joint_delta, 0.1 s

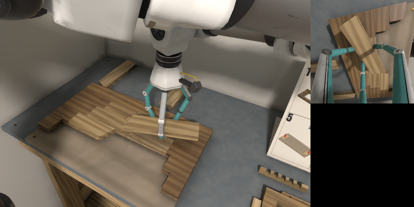R joints 36 75 -60 118 -113 76 106, 339 -318 77, 0 0 -100, -45 89 0, 63, tips 0 -32 198, 40 23 200, -30 20 199. Torso joints 492. Base. Camera -146 -335 563, 76 7 -65, 12 -99 3

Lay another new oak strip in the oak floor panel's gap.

R470464493583437535769485t500506499i480488497m511500498 B500500500
